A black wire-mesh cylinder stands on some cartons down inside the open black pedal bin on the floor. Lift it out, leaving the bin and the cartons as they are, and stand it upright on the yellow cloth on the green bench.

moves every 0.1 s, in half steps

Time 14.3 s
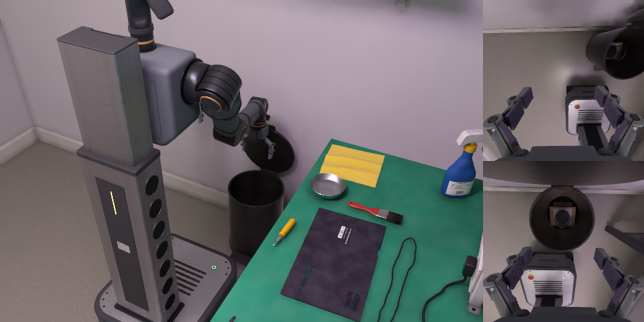C537 R514791644500600500588500453106e488710569 L442770679500600500588500453106e404716608

R501550498e503548505 L500550500e501550502
R501550498e503548503 L499550498e501550502
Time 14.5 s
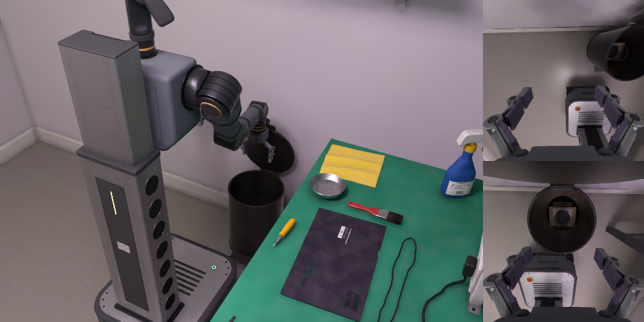C537 R514796644500600500588500453106e488715570 L442775679500600500588500453106e404720608

R501546498e501548502 L499546498e499550502
R499544498e501548502 L499544498e501550502
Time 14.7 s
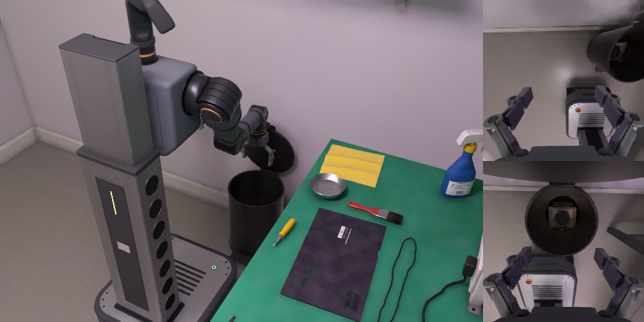C537 R514800644500600500588500453106e488719569 L442779679500600500588500453106e404725608

R498542499e499548502 L500542500e501548502
R498540499e499550502 L500540500e501548504
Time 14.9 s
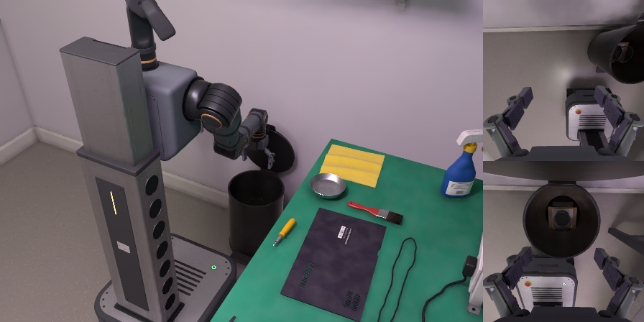C537 R514804644500600500588500453106e488724569 L442783679500600500588500453106e404729608

R500532500e499546502 L500532500e501544502
R501524498e499534502 L501524498e501532502
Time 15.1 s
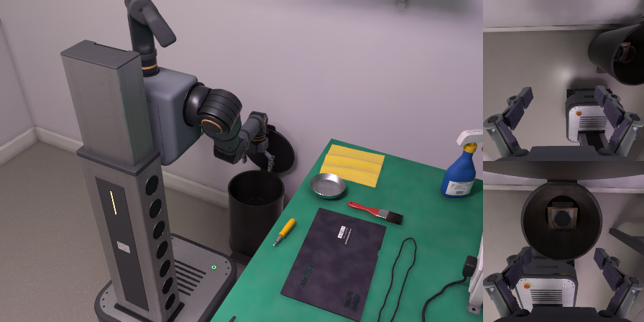C537 R514807644500600500588500453106e488728569 L442786679500600500588500453106e404733608

R501514498e501518502 L501514498e501520502
R499508498
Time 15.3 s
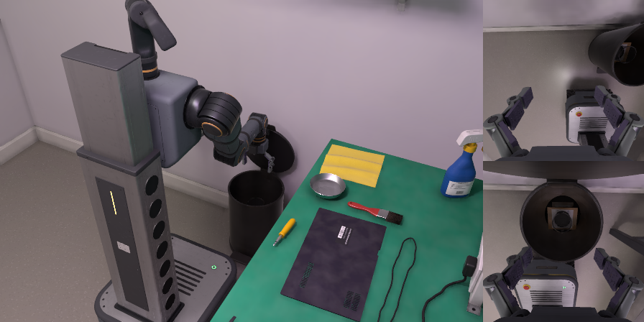C537 R514808644500600500588500453106e487730569 L442787679500600500588500453106e404736608

hold
hold
hold
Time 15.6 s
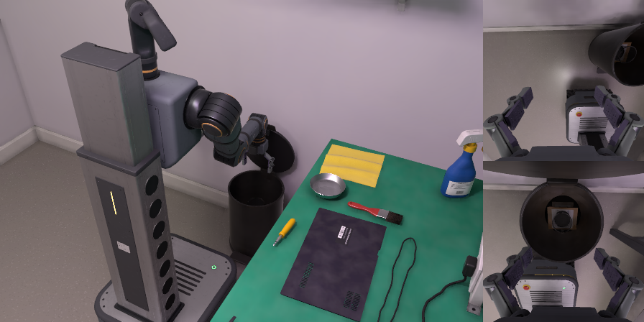C537 R514808644500600500588500453106e487731569 L442787679500600500588500453106e404736608

R501502498 L501502498
R501508498e503508503 L501510498e499508502
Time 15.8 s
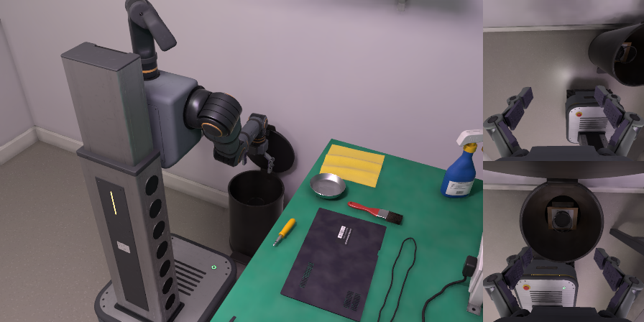C537 R514808644500600500588500453106e487731569 L442788679500600500588500453106e404736608

R501520498e501520502 L499520498e499522502
R501532498e501536502 L498534499e499536502
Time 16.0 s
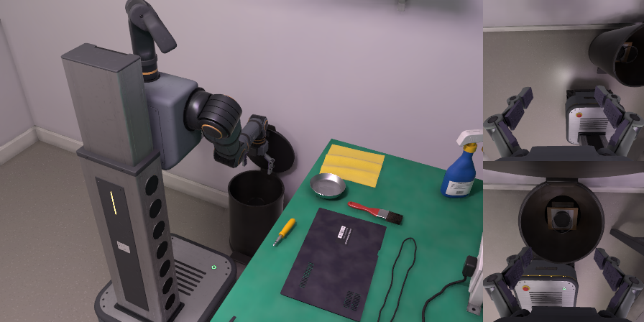C537 R514811644500600500588500453106e488732569 L442790679500600500588500453106e404737608

R499546498e501544502 L498546499e499546502
R499558498e505546505 L500558500e501550502
